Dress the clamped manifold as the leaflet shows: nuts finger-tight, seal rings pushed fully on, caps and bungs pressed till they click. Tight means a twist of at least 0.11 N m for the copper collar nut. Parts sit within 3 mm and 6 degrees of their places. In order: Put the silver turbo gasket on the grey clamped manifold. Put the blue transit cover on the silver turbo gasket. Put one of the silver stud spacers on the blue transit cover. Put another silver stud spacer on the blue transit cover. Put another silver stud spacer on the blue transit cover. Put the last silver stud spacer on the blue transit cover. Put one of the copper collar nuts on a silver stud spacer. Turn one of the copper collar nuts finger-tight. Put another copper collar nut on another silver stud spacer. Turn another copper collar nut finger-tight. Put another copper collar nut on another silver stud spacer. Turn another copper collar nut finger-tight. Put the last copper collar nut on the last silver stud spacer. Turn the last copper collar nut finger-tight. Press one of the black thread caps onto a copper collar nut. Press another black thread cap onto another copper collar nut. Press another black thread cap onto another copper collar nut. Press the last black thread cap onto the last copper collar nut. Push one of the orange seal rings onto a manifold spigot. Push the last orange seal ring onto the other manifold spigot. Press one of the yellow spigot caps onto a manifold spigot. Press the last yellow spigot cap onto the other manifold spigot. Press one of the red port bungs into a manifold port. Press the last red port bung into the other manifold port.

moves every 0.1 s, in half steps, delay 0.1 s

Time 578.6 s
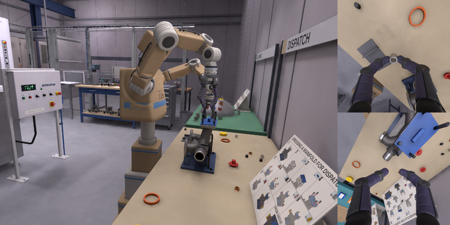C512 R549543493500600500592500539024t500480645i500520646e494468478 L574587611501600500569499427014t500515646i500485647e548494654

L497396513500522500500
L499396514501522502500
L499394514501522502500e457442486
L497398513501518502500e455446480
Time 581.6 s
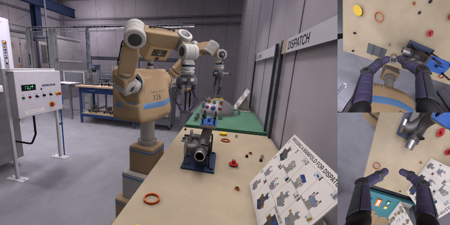C512 R517543468500600500600500509024t500480645i500520646e460468471 L579537577500600500513500401014t500515646i500485647e545467624

L498498504 B502492425
B501493431
B501494438
B501495446
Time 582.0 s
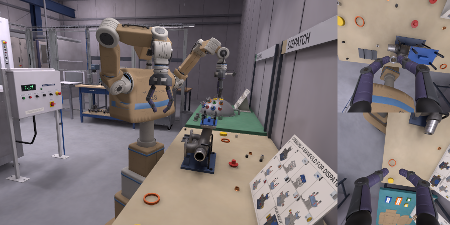C512 R489543456500600500599500486024t500480645i500520646e435468472 L574537548500600500490500401014t500515646i500485647e552467602

B501496456
B501497467
B501498479
B500500491
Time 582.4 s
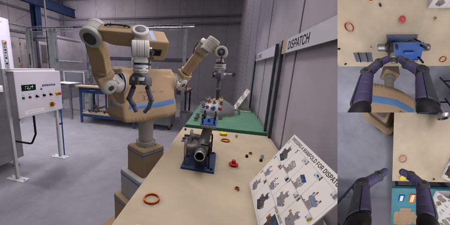C512 R471543452500600500596500473024t500480645i500520646e420468475 L569537532500600500476500403014t500515646i500485647e553467588

hold
hold
hold
hold
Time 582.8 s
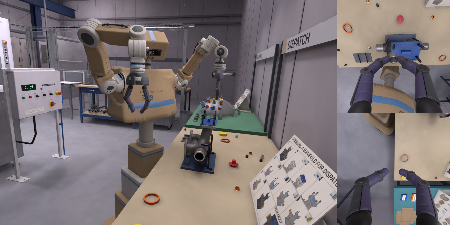C512 R469543452500600500596500471024t500480645i500520646e418468476 L568537531500600500475500403014t500515646i500485647e554467586

L497510503
L498524504
L499530506
L499528506500502500500
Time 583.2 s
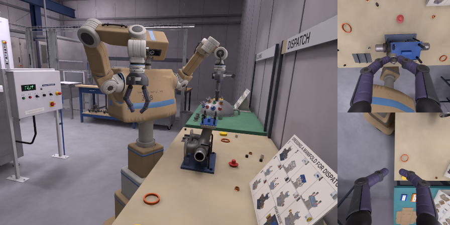C512 R469543452500600500596500471024t500480645i500520646e418468476 L568540530500600500475500403014t500515646i500485647e555468587

L498518504
hold
hold
hold
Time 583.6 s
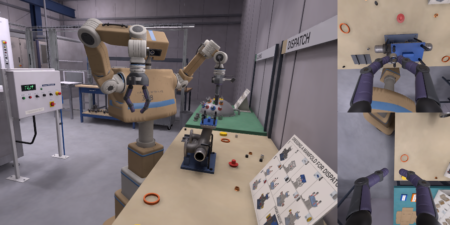C512 R470543452500600500596500471024t500480645i500520646e418468476 L568544531500600500474500403014t500515646i500485647e558470587

hold
L500508503499500498500
L500518503
L500524503
L500526503
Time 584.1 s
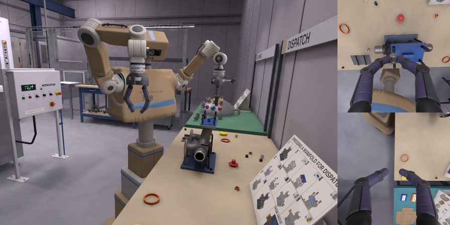C512 R469543452500600500596500471024t500480645i500520646e418468476 L568546530501600500474500403014t500515646i500485647e559471587

L498524504t500495498i500510496
L498522504
L498518504
L498516504
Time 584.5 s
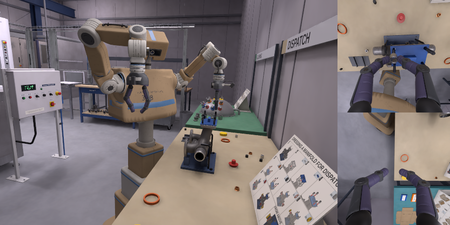C512 R470543452500600500596500471024t500480645i500520646e418468476 L568552530501600500474500403014t500515646i500485647e562474587

L500520503
L500526503
L500530503
L500532503499500498500
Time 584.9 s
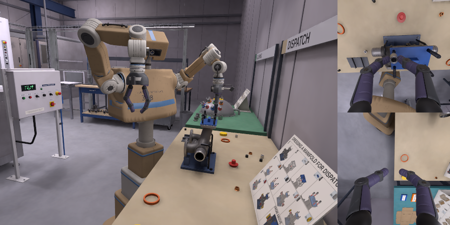C512 R469543452500600500596500471024t500480645i500520646e418468476 L568557530501600500474500403014t500516646i500485646e565476586

L498530504
L498522504
L498514504
L500506503
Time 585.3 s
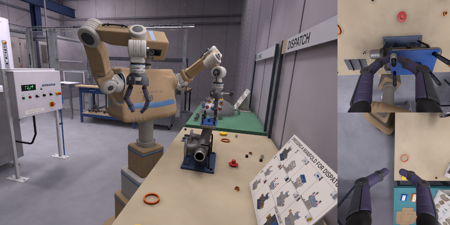C512 R470543452500600500596500471024t500480645i500520646e418468476 L568564530501600500474500403014t500516646i500485646e567479585

L500502503500500500500
hold
hold
hold
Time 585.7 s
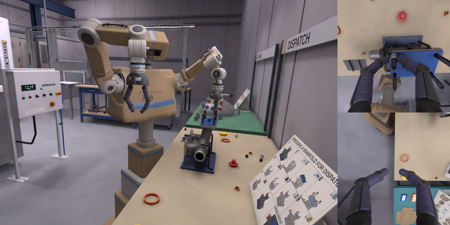C512 R470543452500600500596500471024t500480645i500520646e418468476 L568565530501600500474500403014t500516646i500485646e568480585

hold
hold
L497496503
hold
hold
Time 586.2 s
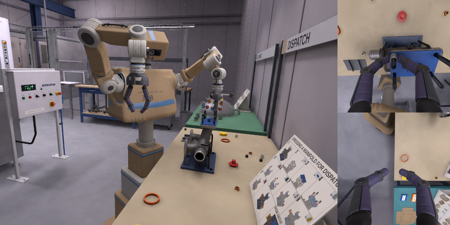C512 R470543452500600500596500471024t500480645i500520646e418468476 L568565530501600500474500403014t500516646i500485646e568480585

L500496503
hold
L500498503t500495499i500507498
Lt500498499i500502499
Lt500501500i500499500
Lt500503500i500497500
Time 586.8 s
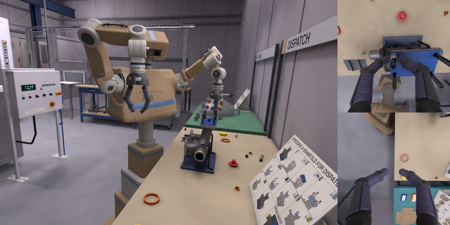C512 R470543452500600500596500471024t500480645i500520646e418468476 L568565530501600500474500403015t500516646i500485647e568480585

Lt500505500i500495500
hold
hold
hold
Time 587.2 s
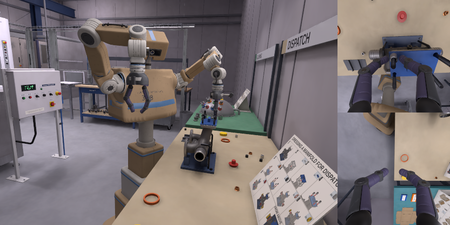C512 R470543452500600500596500471024t500480645i500520646e418468476 L568565530501600500474500403024t500521646i500480647e568480585

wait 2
L498494504
L498490504
L498482504
L498474504
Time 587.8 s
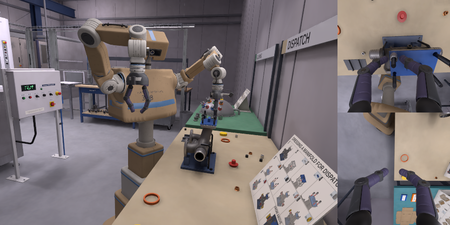C512 R470543452500600500596500471024t500480645i500520646e418468476 L568564530501600500474500403026t500521646i500479647e567479585

L498458504
L501442504500498500500t500501500i500499500
L514426514500490500500
L528418528500478500500
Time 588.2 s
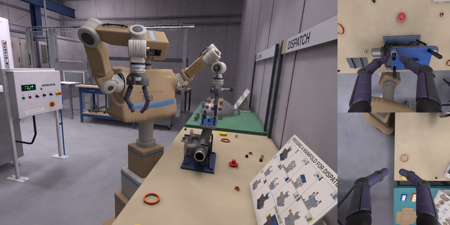C512 R470543452500600500596500471024t500480645i500520646e418468476 L568556531501600499474500403026t500521646i500479647e564475587

L537436555500468500500e490468544
L535468577500464500500e508476566
L524510589500458500500e534498576
L507548587501454502500
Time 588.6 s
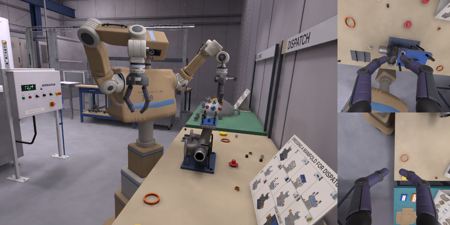C512 R469543452500600500596500471024t500480645i500520646e418468476 L575543541501600499496499400027t500522646i500478647e563469597

L498570579501452502500
L491578572500450500500
L484580562500448500500
L480584561501446502500
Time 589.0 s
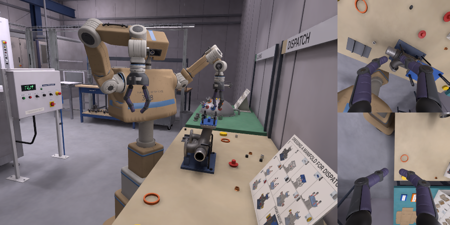C512 R470543452500600500596500471024t500480645i500520646e418468476 L575557558501600499531499405027t500522646i500478647e575476613

L479586556501446502500
L481586552500448500500
L479588551500448500500
L477588550500450500500
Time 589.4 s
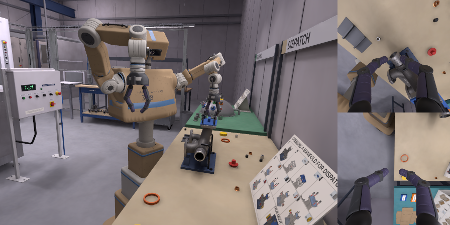C512 R470543452500600500596500471024t500480645i500520646e418468476 L571576570501600500566499425027t500522646i500478647e583487619

L475588549500454500500
L474588544500458500500
L476580540500464500500e524574501
L478572536498470501500
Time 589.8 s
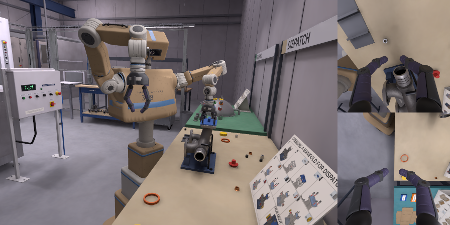C512 R470543452500600500596500471024t500480645i500520646e418468476 L567597580501600501588500452027t500522646i500478647e589500620

L483558530498478501500
L485546523500484500500e507546499
L489530514e504538499
L492518509499496498500e504524505
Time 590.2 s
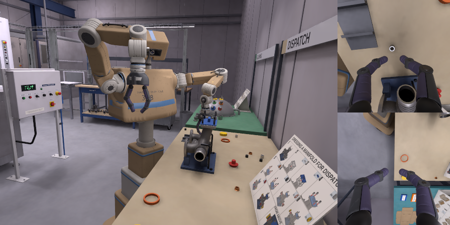C512 R470543452500600500596500471024t500480645i500520646e418468476 L563610586500600501595500469027t500522646i500478647e592513621

L497506505e501512504
Le501506504
L498496501500500500500
hold
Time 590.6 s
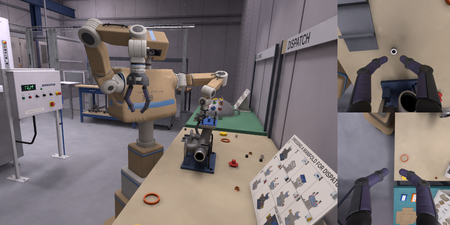C512 R470543452500600500596500471024t500480645i500520646e418468476 L562613588500600500595500470027t500522646i500478647e592517622

L497498500
L497506500
L498516501
L500530503
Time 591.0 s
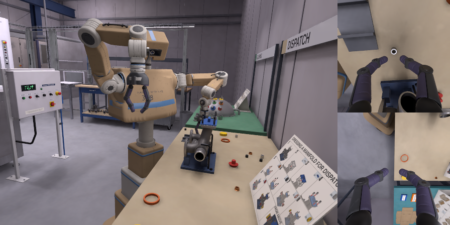C512 R470543452500600500596500471024t500480645i500520646e418468476 L562614587500600500596500470027t500522646i500478647e592517621

L500540503
L498540501e503542503
L498536501t500494500i500506500
L497526503
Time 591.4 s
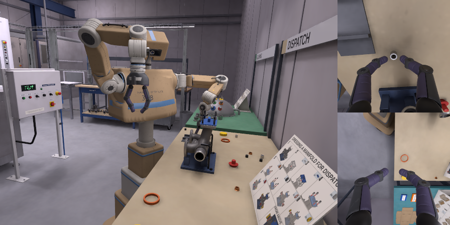C512 R470543452500600500596500471024t500480645i500520646e418468476 L562623588500600501596500470027t500522646i500478647e593524621

L497514503t500494500
Lt500494500i500506500
Lt500494500i500506500
L498498501t500497498i500505498
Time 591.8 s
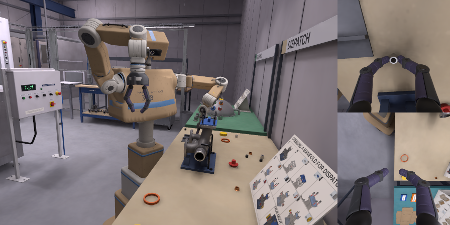C512 R470543452500600500596500471024t500480645i500520646e418468476 L562626588500600500595500470015t500515647i500484647e592528621

Lt500495497i500509496
hold
Lt500492498i500510497
Li500510497
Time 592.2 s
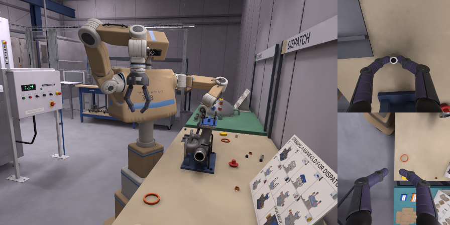C512 R470543452500600500596500471024t500480645i500520646e418468476 L562626588500600500595500470014t500515646i500485647e592528621

hold
L497496500
hold
L497498500
hold
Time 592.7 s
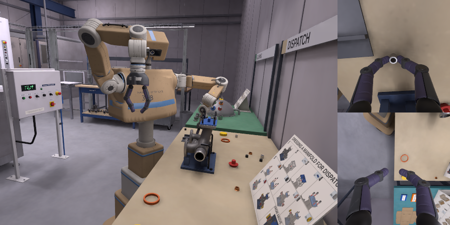C512 R470543452500600500596500471024t500480645i500520646e418468476 L562626588500600500595500470014t500514647i500484647e592527621

hold
L500494500
L502490499
L499482498
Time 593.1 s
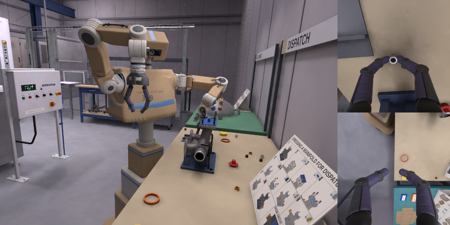C512 R470543452500600500596500471024t500480645i500520646e418468476 L562626587500600500595500470014t500514647i500484647e592527621

L497474500
L500458497500498500500
L504442492500494500500
L509424477502484499500
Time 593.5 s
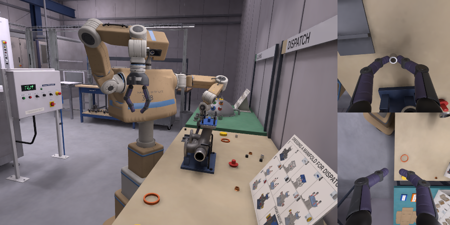C512 R470543452500600500596500471024t500480645i500520646e418468476 L563620587500600500596500471014t500514647i500484647e593524621

L515412462503474500500
L516404453501466502500e492428484
L515404452500460500500e484416477
L512402449500454500500e480416475
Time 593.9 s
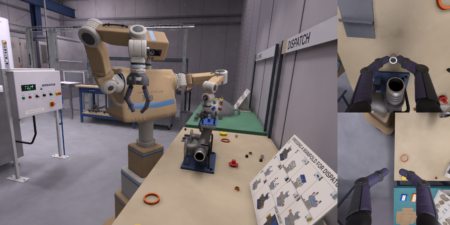C512 R470543452500600500596500471024t500480645i500520646e418468476 L566603580500600500599500488014t500514647i500484647e592511620

L512404449500452500500e473418476
L509406448500450500500e470426476
L508404447500448500500e464426472
L504404448501446502500e462434469
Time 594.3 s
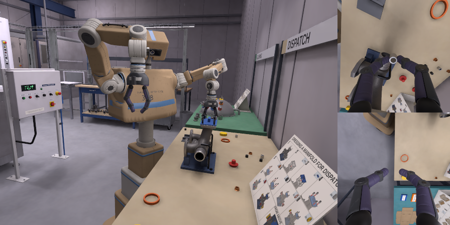C512 R470543452500600500596500471024t500480645i500520646e418468476 L569582568501600500597499524014t500514647i500484647e586493615

L500404446501446502500e458436467
L497404446500446500500e452438464
L494406445500446500500e446438462
L488410445500448500500e440444459
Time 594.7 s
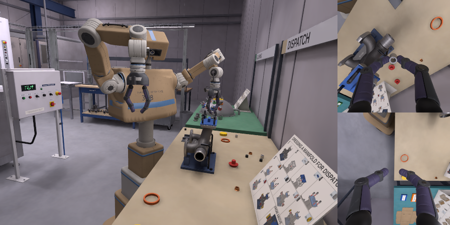C512 R470543452500600500596500471024t500480645i500520646e418468476 L569561556500600501580500560014t500514647i500484647e577479609

L482408443499450498500e432448452
L470414442499452498500e427456449
L460428442500458500500e427466446
L450456448500464500500e441480450
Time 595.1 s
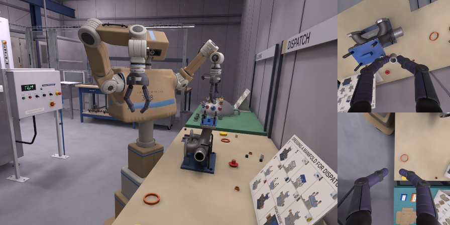C512 R470543452500600500596500471024t500480645i500520646e418468476 L565542544500600500551500586014t500514647i500484647e562467600

L445490458498472501500e467496460
L458520477498480501500
L476536493498486501500
L490534500498490501500
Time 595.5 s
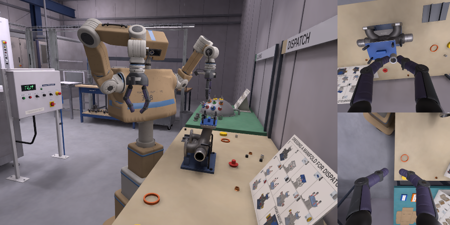C512 R469543452500600500596500471024t500480645i500520646e418468476 L555539534500600501531499595014t500514647i500484647e554465591

L498522504
L498508504500498500500
L498500504
hold
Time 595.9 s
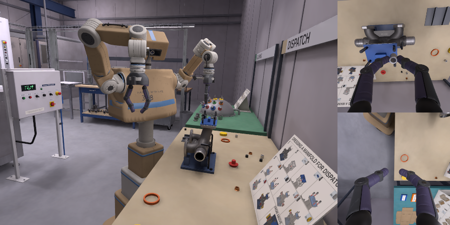C512 R470543452500600500596500471024t500480645i500520646e418468476 L554544534500600501526500597014t500514647i500484647e557468590

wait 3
L501498504
hold
L501498504
hold
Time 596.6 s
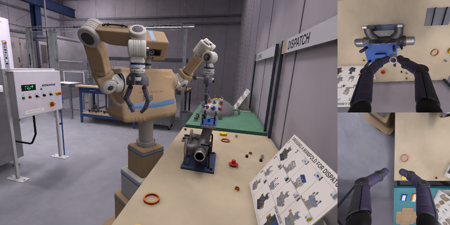C512 R469543452500600500596500471024t500480645i500520646e418468476 L554544534500600501526500597014t500514647i500484647e557468590

hold
L498508507
L496518508498500501500
L496524508
L498526507
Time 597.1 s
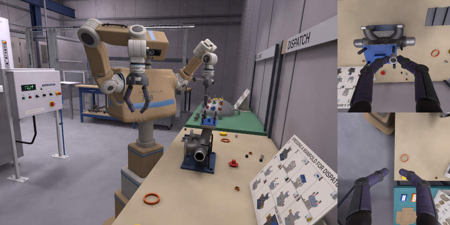C512 R469543452500600500596500471024t500480645i500520646e418468476 L554547534499600500526500597014t500514647i500484647e559469591

L499524506
L498522504
L498518504
L500516503
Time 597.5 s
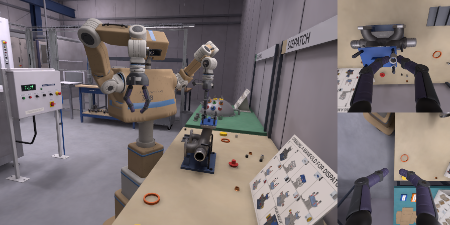C512 R470543452500600500596500471024t500480645i500520646e418468476 L554553535499600500526500597014t500514647i500484647e562471590

L500520503
L500526503
L498532504
L498534504
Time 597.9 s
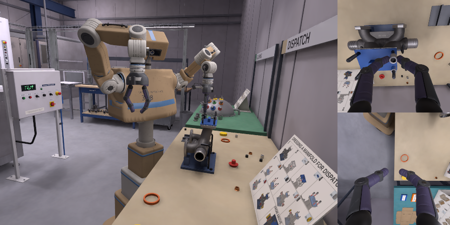C512 R469543452500600500596500471024t500480645i500520646e418468476 L554558535499600500526500597014t500514647i500484647e564474589

L500530503
L501522504
L499514506
L498506504
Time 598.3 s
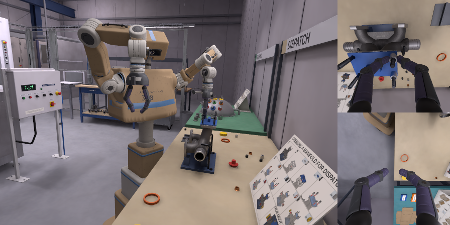C512 R470543452500600500596500471024t500480645i500520646e418468476 L554564535499600500526500597014t500514647i500484647e567478587

L500502503
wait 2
Lt500496498i500508497
Lt500499499i500503499
Lt500501500i500499500
Lt500503500i500497500
Lt500505500i500495500
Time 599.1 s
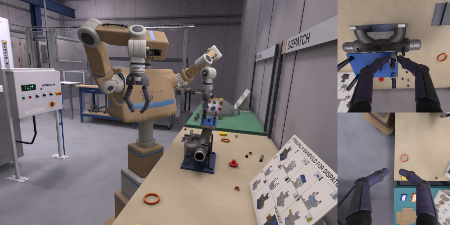C512 R469543452500600500596500471024t500480645i500520646e418468476 L554565535499600500526500597016t500515647i500483647e567478587

Lt500507499i500494499
Li500497499
Lt500502500
Li500501500
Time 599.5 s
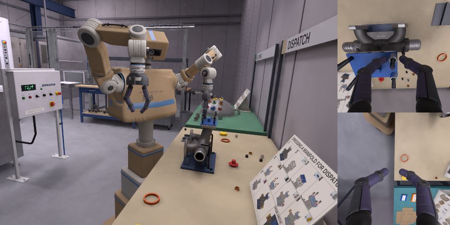C512 R470543452500600500596500471024t500480645i500520646e418468476 L554565535499600500526500597027t500522646i500478647e567478587

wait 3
L501494507
L502490509
L501482507e494488508
L501472504t500501500i500499500
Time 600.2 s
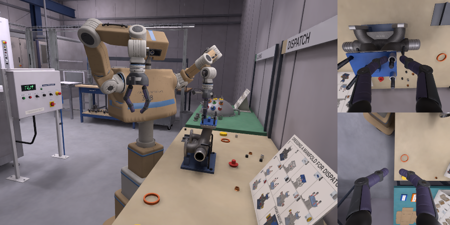C512 R470543452500600500596500471024t500480645i500520646e418468476 L554564535499600500526500597026t500522646i500479647e568478588

L500456503
L507440505
L533436515
L564444525
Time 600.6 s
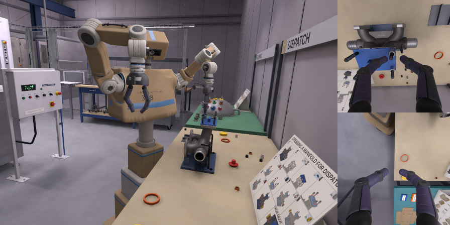C512 R469543452500600500596500471024t500480645i500520646e418468476 L555556536499600500526500597028t500523646i500478647e565473591

L588468534
L598494541e515500531
L600512547499502498500
L597520549
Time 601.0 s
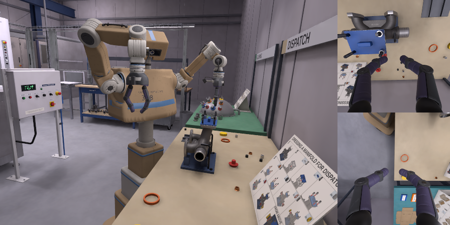C512 R470543452500600500596500471024t500480645i500520646e418468476 L572549542498600500526501597028t500523646i500478647e566471598

L593526553
L591530555
L588536557
L584540558
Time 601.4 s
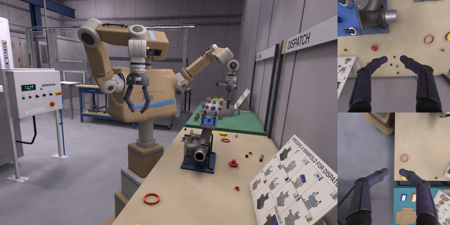C512 R470543452500600500596500471024t500480645i500520646e418468476 L593554553498600499527502596028t500523646i500478647e573475606

L582542562502502496500
L576542562e534546519
L572546565e535550521
L570550569e533552522
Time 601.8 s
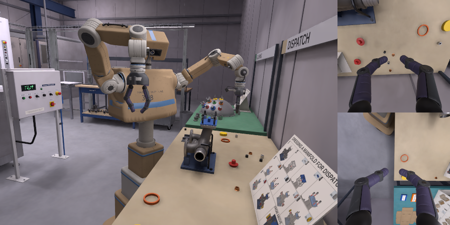C512 R470543452500600500596500471024t500480645i500520646e418468476 L611564566499600499528501596028t500523646i500478647e580483611

L567552572
L558552571e525548521
L554554575500502497500e525554524
L548556577e522554526
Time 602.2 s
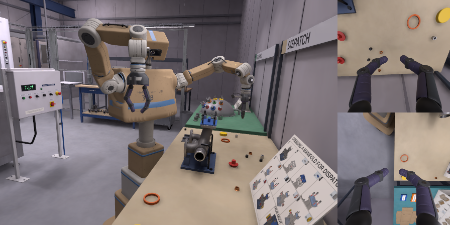C512 R470543452500600500596500471024t500480645i500520646e418468476 L626575581499600499528501596028t500523646i500478647e586493617

L542558579e519554526
L537558583e516554526
L530558584e512552527
L523558585500502497500e507548531
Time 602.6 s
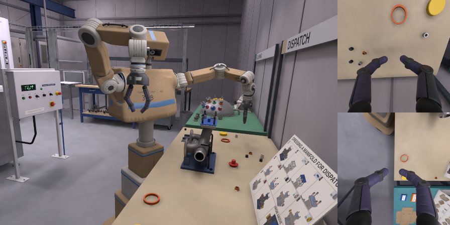C512 R470543452500600500596500471024t500480645i500520646e418468476 L636589598499600499529501596028t500523646i500478647e590505624

L514558587e504550536
L507556587e500548538
L498554587e495544538
L494548578e491536536
